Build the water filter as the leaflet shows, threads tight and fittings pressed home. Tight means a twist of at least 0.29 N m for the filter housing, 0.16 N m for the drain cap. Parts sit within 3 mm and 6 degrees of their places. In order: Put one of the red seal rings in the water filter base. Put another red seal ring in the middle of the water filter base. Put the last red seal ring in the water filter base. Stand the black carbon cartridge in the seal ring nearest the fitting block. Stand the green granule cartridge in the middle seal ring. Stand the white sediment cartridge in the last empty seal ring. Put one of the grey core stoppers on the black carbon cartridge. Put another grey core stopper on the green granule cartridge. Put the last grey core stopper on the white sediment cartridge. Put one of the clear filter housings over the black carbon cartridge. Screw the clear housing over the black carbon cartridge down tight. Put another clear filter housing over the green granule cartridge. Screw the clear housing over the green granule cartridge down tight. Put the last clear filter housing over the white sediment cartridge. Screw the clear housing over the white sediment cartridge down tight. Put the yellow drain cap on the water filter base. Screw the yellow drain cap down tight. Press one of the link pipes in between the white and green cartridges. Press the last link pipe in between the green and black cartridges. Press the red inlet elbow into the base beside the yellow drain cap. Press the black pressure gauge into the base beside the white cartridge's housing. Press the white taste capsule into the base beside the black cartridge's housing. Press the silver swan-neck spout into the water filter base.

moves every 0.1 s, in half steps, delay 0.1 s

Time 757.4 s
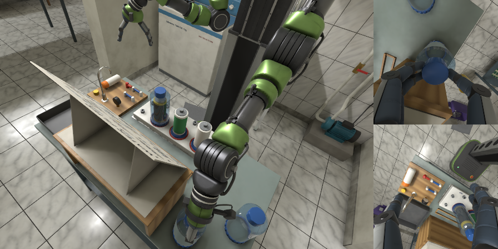C549 R452610473500600500600500501126t500425645i512574646m488574646e548581496 L522640284499600500473500404040t500529645i512471647m488472646e575553366

L507436507
L513416512
L520408523
L527402533
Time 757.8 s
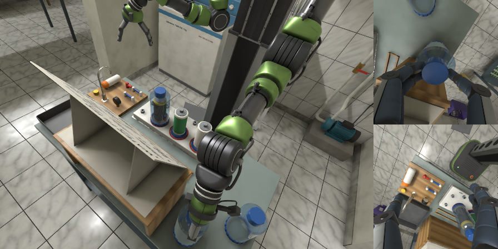C549 R452610473500600500600500501126t500425645i512574646m488574646e548581496 L523632284499600500473500404039t500528645i512471647m488474646e578558370

L535400545
L542400554
L550398561
L551398565501500499500
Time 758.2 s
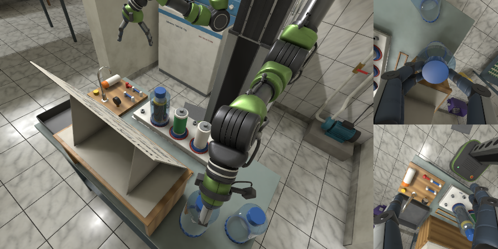C549 R452610473500600500600500501126t500425645i512574646m488574646e548581496 L527617290499600500473499404039t500528645i512471647m488474646e583566378

L553400567
L550404570
L545410573
L534420582
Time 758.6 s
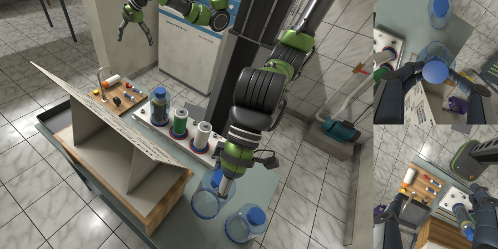C549 R452610473500600500600500501126t500425645i512574646m488574646e548581496 L535602300499600499473499404039t500528645i512471647m488474646e588572385

L524432589
L512448600
L503462607
L492476617
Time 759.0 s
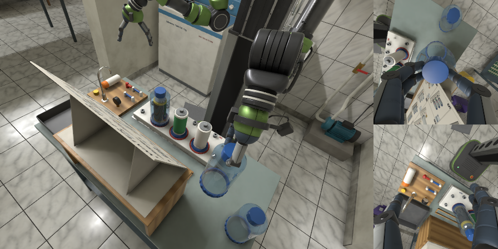C549 R452610473500600500600500501126t500425645i512574646m488574646e548582496 L540591313499600499473499404039t500528645i512471647m488474646e591575391

L485486624
L481490626
L478494626
L472494623
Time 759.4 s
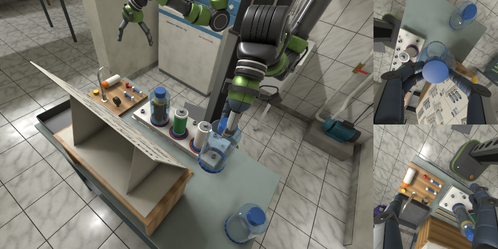C549 R452610473500600500600500501126t500425645i512574646m488574646e548582496 L538588331499600500474499404039t500528645i512471647m488474646e594579401

L468494622501502499500
L461494621
L455496618501504501500
L448498617501504501500
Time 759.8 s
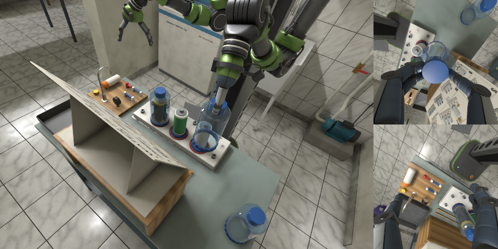C549 R452610473500600500600500501126t500425645i512574646m488574646e548582496 L533587350500600500473500404039t500528645i512471647m488474646e595581409

L444500616501504501500
L439500615500504500500
L439500612500504500500
L440498608500504500500
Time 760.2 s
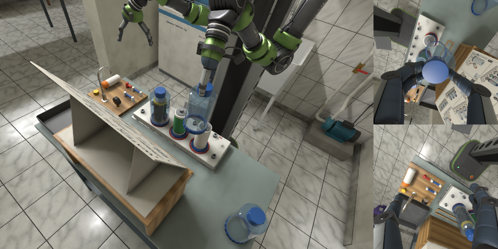C549 R452610473500600500600500501126t500425645i512574646m488574646e548582496 L524588368500600500471500404039t500528645i512471647m488474646e594581414

L444498601501504501500
L455500583
L469498561
L483498536
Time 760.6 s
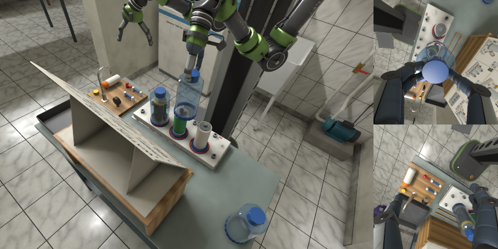C549 R452610473500600500600500501126t500425645i512574646m488574646e548582496 L515588384499600500469499405039t500528645i512471647m488474646e590580417

hold
hold
hold
hold
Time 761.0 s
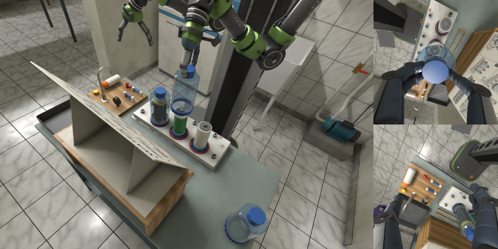C549 R452610473500600500600500501126t500425645i512574646m488574646e548582496 L512588389499600500469500405039t500528645i512471647m488474646e589580418

hold
L503506503
L506518503
L507536504500498500500
L507550504500492500500
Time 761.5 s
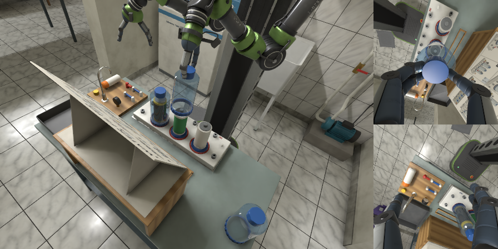C549 R452610473500600500600500501126t500425645i512574646m488574646e548582496 L512590389499600500469500405039t500528645i512471647m488474646e590580418

L506558503500482500500
L506560500500470500500
L506560500500460500500
L504558498500456500500
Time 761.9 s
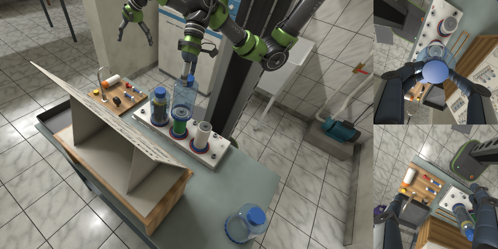C549 R452610473500600500600500501126t500425645i512574646m488574646e548582496 L513599389499600500479500402039t500528645i512471647m488474646e593581419

L503558500500454500500
L501556499500452500500
L501556499500452500500
L501556499500452500500
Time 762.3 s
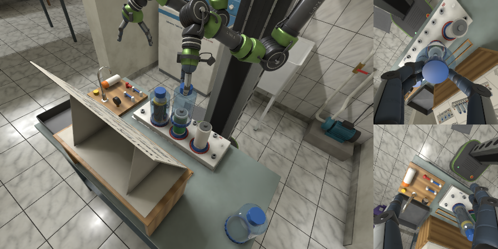C549 R452610473500600500600500501126t500425645i512574646m488574646e548582496 L513608389500600500504500400039t500528645i512471647m488474646e593581419

L501556499501452499500
L501556499501452499500
L504556498500452500500
L504552498500456500500
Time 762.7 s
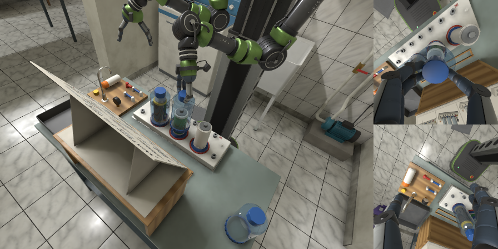C549 R452610473500600500600500501126t500425645i512574646m488574646e548582496 L513618388500600501530501404039t500528645i512471647m488474646e591581419

L503542500500464500500
L503528500500474500500
L501516501500484500500
hold
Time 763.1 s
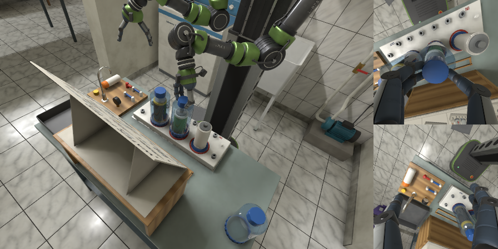C549 R452610473500600500600500501126t500425645i512574646m488574646e548582496 L513625388500600501547501412039t500528645i512471647m488474646e589580418

Lt500479494m500516495
hold
hold
L501500501
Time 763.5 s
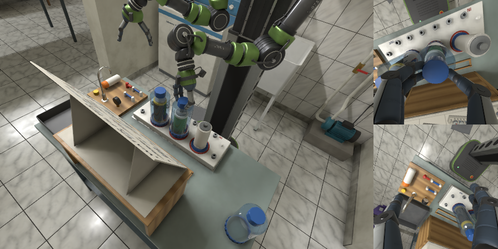C549 R452610473500600500600500501126t500425645i512574646m488574646e548582496 L513625388500600501549501413039t500528645i512471647m488474646e589580418

L500504500501500499500
L500508500
L500510500
L501508501
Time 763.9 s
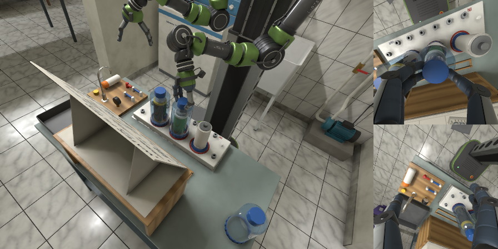C549 R452610473500600500600500501126t500425645i512574646m488574646e548582496 L512626388501600501549501413039t500528645i512471647m488474646e588580418

L503506503
hold
hold
hold
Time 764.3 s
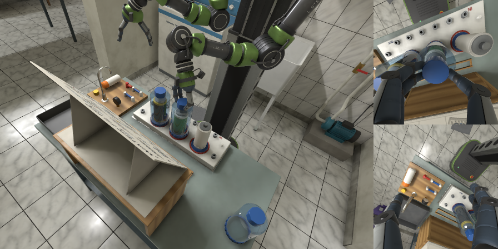C549 R452610473500600500600500501126t500425645i512574646m488574646e548581496 L512627388500600501549501413039t500529645i512472647m488474646e588580418

L503504503500508500500
L503504503500516500500
L503504503500528500500
L503504503500538500500
L503504503500544500500
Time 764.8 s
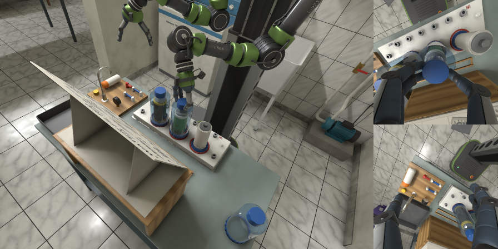C549 R452610473500600500600500501126t500425645i512574646m488574646e548582496 L512627388501600501544501410039t500529645i512472646m488474646e589580418

L503504503500548500500
L503504503500550500500
L503504503500550500500
L502504504500550500500
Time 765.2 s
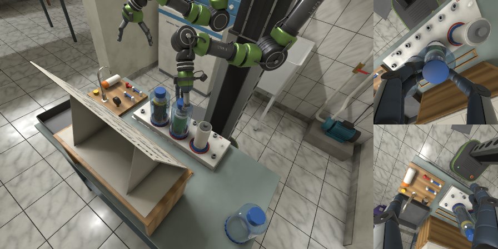C549 R452610473500600500600500501126t500425645i512574646m488574646e548582496 L512627388501600501521501402039t500529645i512471646m488474646e592581419

L502504504500548500500
L502504504501550501500
L502504504501550501500
L502504504501550501500
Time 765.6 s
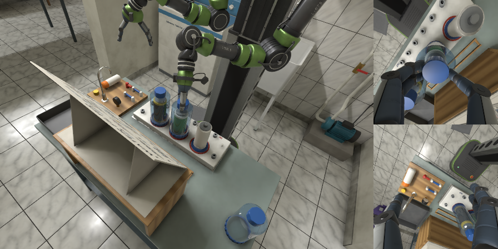C549 R452610473500600500600500501126t500425645i512574646m488574646e548582496 L512627389501600500495501400039t500529645i512472646m488474646e596582420

L502504504500550500500
L502504504500548500500
L502504504500548500500
L502504504500548500500
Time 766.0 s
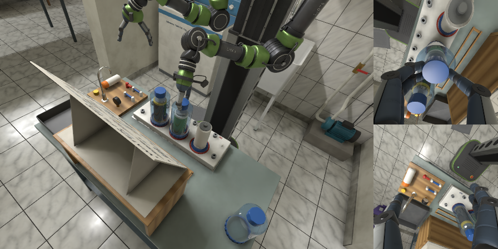C549 R452610473500600500600500501126t500425645i512574646m488574646e548582496 L512627389502600500469501405039t500529645i512471647m488474646e600583420

L502504504500550500500
L502504504501550501500
L502504504501550501500
L502504504501550501500
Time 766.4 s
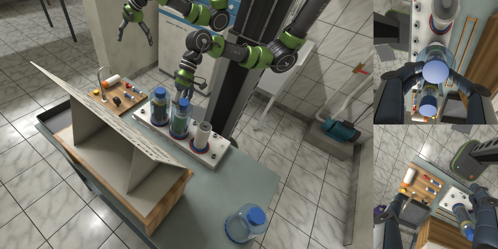C549 R452610473500600500600500501126t500425645i512574646m488574646e548582496 L512627389502600500446501416039t500529645i512471647m488474646e604583421

L502504504500550500500
L502504504500550500500
L503504503500548500500
L502504504501542501500
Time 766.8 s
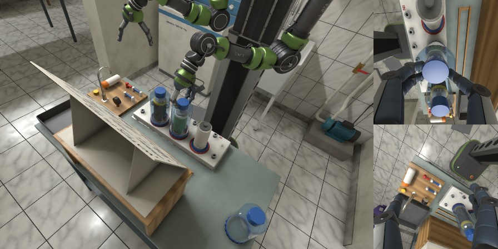C549 R452610473500600500600500501126t500425645i512574646m488574646e548582496 L512627389502600499426501433039t500528645i512471647m488474646e607584421

L502504504501534501500
hold
L502504504500512500500
hold
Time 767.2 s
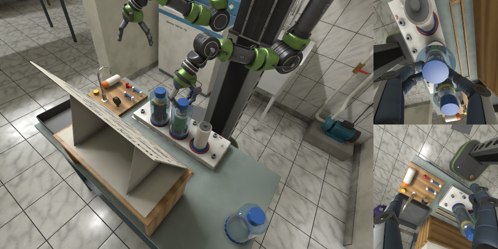C549 R452610473500600500600500501126t500425645i512574646m488574646e548582496 L512627390501600499414501449039t500528645i512471646m488474646e609584421

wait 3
L500500503t500481495i500519495m500514496
L502498504t500486496i500514496m500510497
Lt500495499i500505499m500503499
Lt500501500i500499500m500499500
